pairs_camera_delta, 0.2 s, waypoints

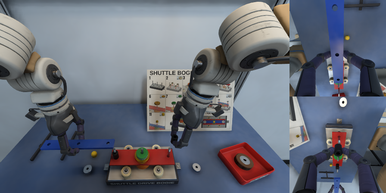R 94 127 388, -21 79 57, 1 59 -81, 13, tips 0 -14 146, 0 16 146. L -207 146 392, 4 80 59, -2 -59 81, 24, tips 0 19 145, 0 -21 146. Base. Camera 507, 0 -81 -59

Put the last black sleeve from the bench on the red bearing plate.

R: position x=-8 y=+19 z=+8 rotation rx=-0.1 ry=-0.6 rz=-0.1 grip=-13 thumb thumb_x=+0 thumb_y=+16 thumb_z=-8 index index_x=+0 index_y=-26 index_z=-13 | L: position x=+8 y=+1 z=-2 rotation rx=-0.5 ry=-0.1 rz=-0.6 grip=-15 thumb thumb_x=+0 thumb_y=-17 thumb_z=-7 index index_x=+0 index_y=+26 index_z=-11 | base forward=+1 left=+0 turn_left=+0.0
